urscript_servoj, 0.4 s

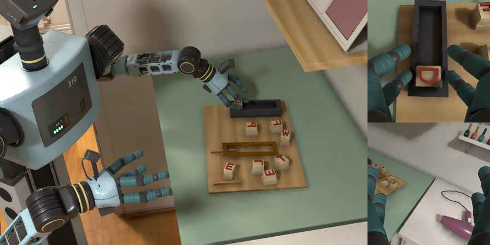R joints 12 33 9 131 -90 61 -131, 465 -137 361, 53 85 -7, 83 -49 28, 112, tips 19 -66 131, 19 66 131, -19 66 131, -19 -66 131. L joints -44 25 46 127 36 -56 105, 347 544 70, 64 33 -69, 46 -89 0, 42, tips 19 29 131, 19 -29 131, -19 -30 131, -19 30 131. Torso joints 705. Base. Camera 996 -806 1141, -43 66 -61, 87 49 -8
servoj([0.2148, 0.5820, 0.1544, 2.2909, -1.5781, 1.0621, -2.2828]) # right
rq_move(0) # right
set_thumb([0.019, -0.066, 0.131]) # right
set_index([0.019, 0.066, 0.131]) # right
set_middle([-0.019, 0.066, 0.131]) # right
set_ring([-0.019, -0.066, 0.131]) # right
servoj([-0.7670, 0.4412, 0.7985, 2.2212, 0.6229, -0.9719, 1.8258]) # left
rq_move(160) # left
set_thumb([0.019, 0.029, 0.131]) # left
set_index([0.019, -0.029, 0.131]) # left
set_middle([-0.019, -0.030, 0.131]) # left
set_ring([-0.019, 0.030, 0.131]) # left
set_torso([0.705])
set_base([0.000, 0.000, 0.0000])

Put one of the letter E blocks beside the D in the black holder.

servoj([0.2133, 0.5816, 0.1546, 2.2914, -1.5783, 1.0618, -2.2837]) # right
servoj([-0.8276, 0.5084, 0.8935, 2.2556, 0.8195, -0.9945, 1.7224]) # left
rq_move(158) # left
set_ring([-0.019, 0.029, 0.131]) # left
set_base([0.000, 0.000, -0.0002])
